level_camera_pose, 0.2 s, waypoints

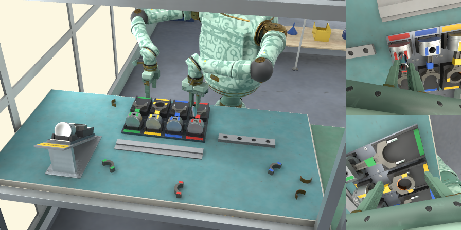R -100 1023 1694, 1 100 0, 29 0 96, 88. L 106 984 1504, 1 100 0, -84 1 54, 19. Base. Camera 1152, 0 57 82, 100 -1 0
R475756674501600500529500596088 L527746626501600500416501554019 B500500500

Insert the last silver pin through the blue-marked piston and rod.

L516747628500600500407500536000
